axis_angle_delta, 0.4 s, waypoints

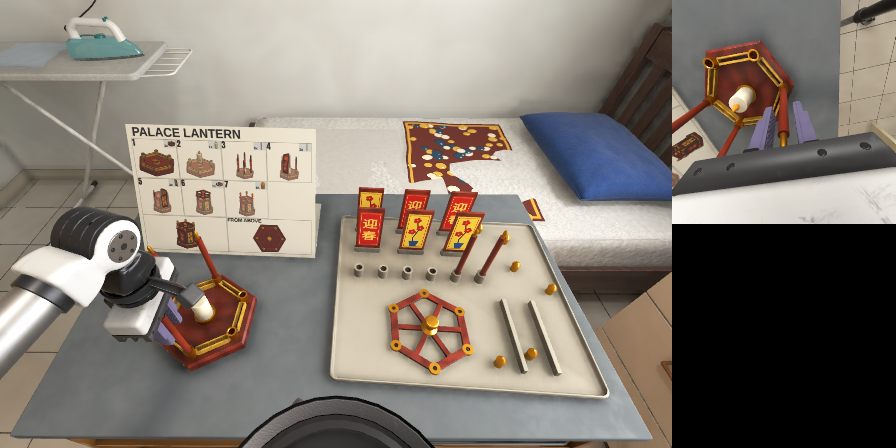R 490 271 136, 0 1 -100, -100 0 0, 26. Base. Head 0 47. Camera 250 0 645, 68 0 -73, 0 -100 0

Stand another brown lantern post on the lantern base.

position: 0.0 -0.1 5.4
base: 0.0 0.0 0.0
